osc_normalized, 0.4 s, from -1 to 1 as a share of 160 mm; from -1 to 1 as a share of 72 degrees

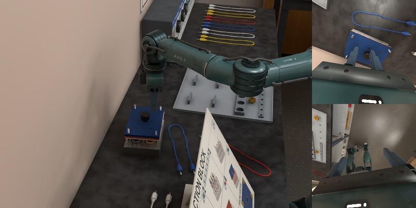R 382 -165 327, 0 0 -100, 0 -100 0, 110. L 275 704 129, 0 0 -100, -96 30 0, 35. Base. Camera -882 1143 889, 79 -31 -52, -35 -94 2

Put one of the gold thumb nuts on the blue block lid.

[0.000, 0.000, 0.000, 0.000, 0.000, 0.000, -1.00, 0.175, -0.575, 0.016, -0.002, 0.002, 0.370, 0.37, 0.000, 0.000, 0.000]
